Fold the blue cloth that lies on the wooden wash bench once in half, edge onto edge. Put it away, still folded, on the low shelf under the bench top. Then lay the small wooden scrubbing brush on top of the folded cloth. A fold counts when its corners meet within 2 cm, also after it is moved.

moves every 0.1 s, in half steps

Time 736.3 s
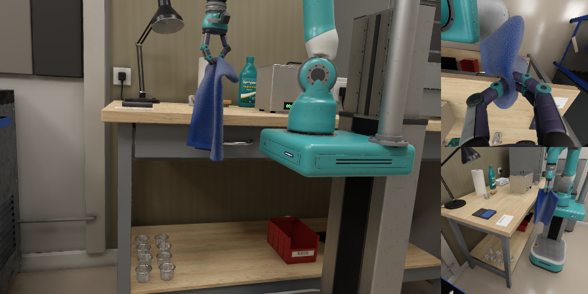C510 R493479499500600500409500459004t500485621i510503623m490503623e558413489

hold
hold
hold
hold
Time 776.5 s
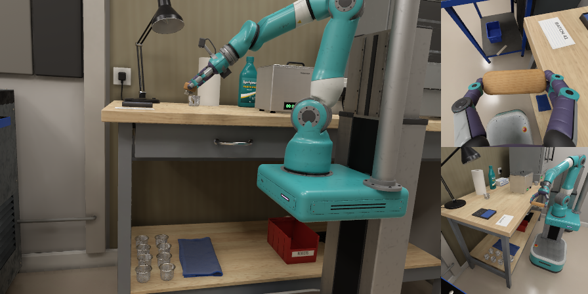C510 R478498504426567495492499600089t500448623i510550624m490551624e578442482

hold
hold
hold
R500504500
R500510500e500508500
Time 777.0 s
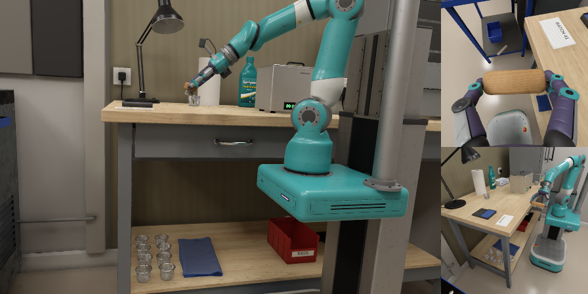C510 R478498504426567494492500600089t500448623i510550624m490551624e578442482

R500516500e500518500
R500522500e500526500
R500528500e500530500
R500534500e500536500
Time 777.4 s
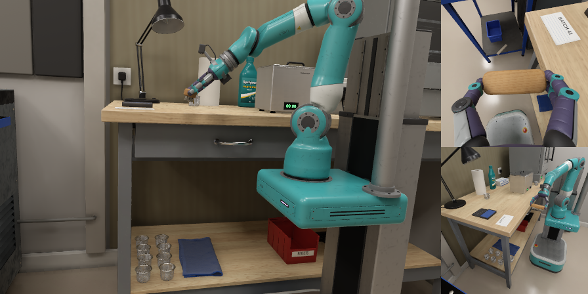C510 R478503504426567494492500600089t500448623i510550624m490551624e578446482

R500540500e500540500
R500546500e498542500
R500552502e496542500
R500548502e498542500
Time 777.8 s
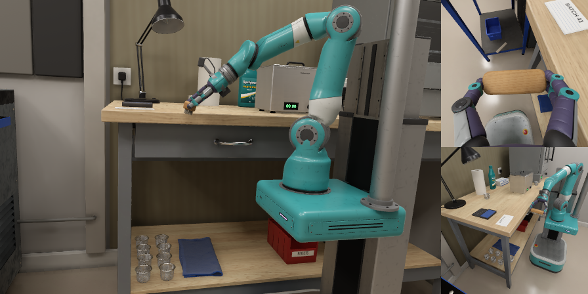C510 R478513504426567494492500600089t500448623i510550624m490551624e578455482

R500544500e500542500
R500540500e500542500
R500540500e500542500
R500540500e500542500
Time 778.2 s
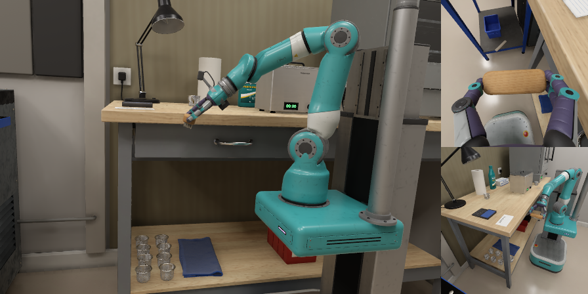C510 R478522504426567494492500600089t500448623i510550624m490551624e578464482

R500542500e500542500
R500544500e500542500
R500542500e500542500
R500542500e500542500
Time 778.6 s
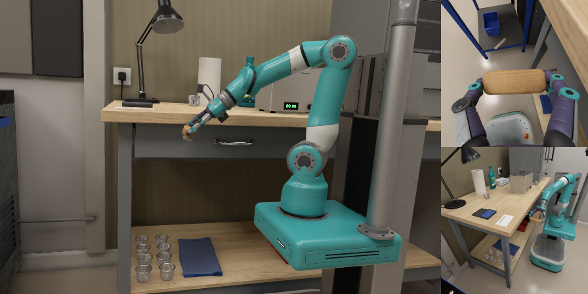C510 R478532504426567494492500600089t500448623i510550624m490551624e578473482

R500540500e500542500
R500542500e500542500
R500542500e500542500
R500540500e500542500
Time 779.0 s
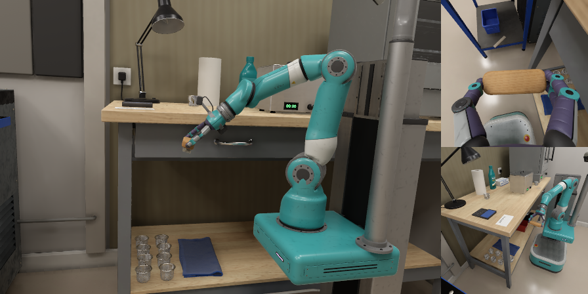C510 R478541504426567494492500600089t500448623i510550624m490551624e578482482

R500540500e500542500
R500542500e500542500
R500544500e500542500
R500540500e500542500
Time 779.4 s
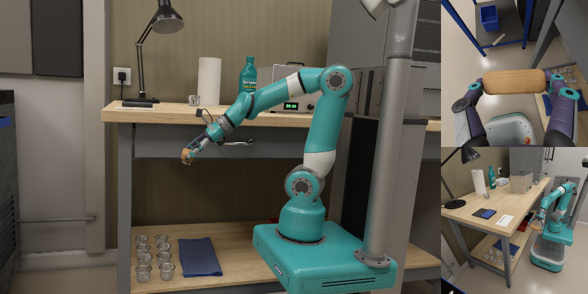C510 R478550504426567494492500600089t500448623i510550624m490551624e578491482

R500538500e500542500
R500542500e500542500
R500544500e500542500
R500540500e500542500
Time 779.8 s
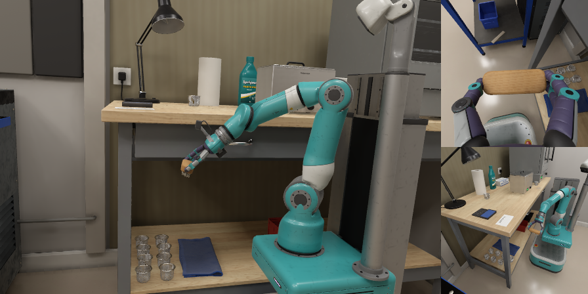C510 R478559504426567494492500600089t500448623i510550624m490551624e578500482

R500540500e500542500
R500540500e500542500
R500542500e500542500
R500542500e500542500
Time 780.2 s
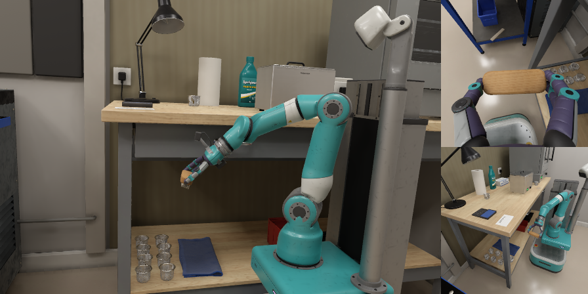C510 R478568504426567494492500600089t500448623i510550624m490551624e578509482

R500544500e500542500
R500542500e500542500
R500540500e500542500
R500540500e500542500
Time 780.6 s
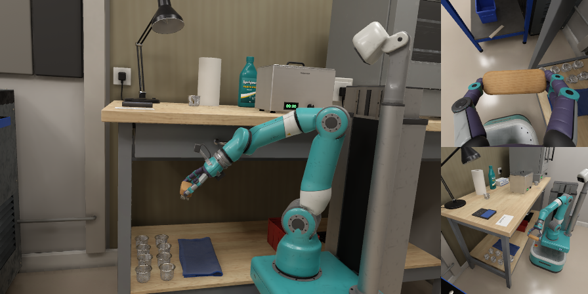C510 R478577504426567494492500600089t500448623i510550624m490551624e578518482

R500542502e500542500
R500542500e500542500
R500542500e500542500
R500542500e500542500
